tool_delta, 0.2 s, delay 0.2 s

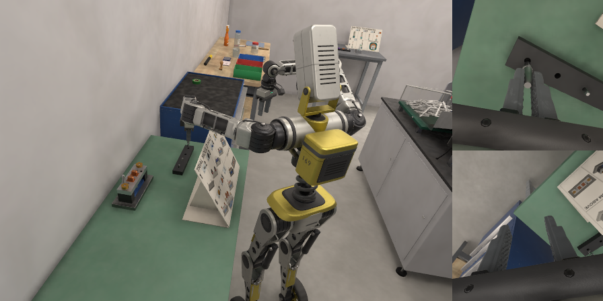R 238 608 1290, 0 100 0, -64 0 -77, 44. L -122 823 1342, 0 100 1, 12 1 -99, 11. Base. Camera 910, 5 55 83, 100 -9 0

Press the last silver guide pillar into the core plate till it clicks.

R500500500 L500500481500500500490 B500500500
